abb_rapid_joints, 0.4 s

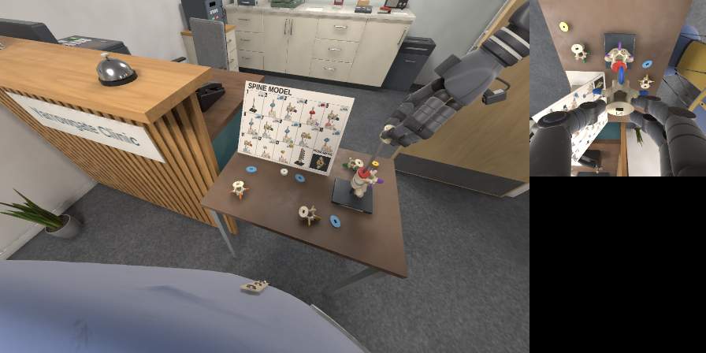R joints 133 47 -110 124 -58 36 -5, 599 -105 306, -4 40 -92, -100 -6 1, 39, tips 0 -31 177, 15 31 178, -15 30 178. Torso joints 525. Base. Camera 124 27 575, 57 27 -78, 43 -90 -1
MoveAbsJ [132.6,47.3,-109.7,124.0,-58.2,36.1,-5.2], vmax, fine, tool0;
g_MoveTo 38.5;
Set_thumb [0.0,-30.5,176.6];
Set_index [15.2,30.9,178.3];
Set_middle [-15.2,30.2,178.0];
Set_torso [524.9];
Set_base [0.0,0.0,0.0];

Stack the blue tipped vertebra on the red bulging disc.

MoveAbsJ [131.9,47.4,-109.8,124.3,-57.9,35.2,-5.2], vmax, fine, tool0;
g_MoveTo 23.6;
Set_thumb [0.0,-18.9,173.6];
Set_index [15.2,21.0,176.1];
Set_middle [-15.2,21.3,176.0];
Set_base [0.0,-0.1,0.0];
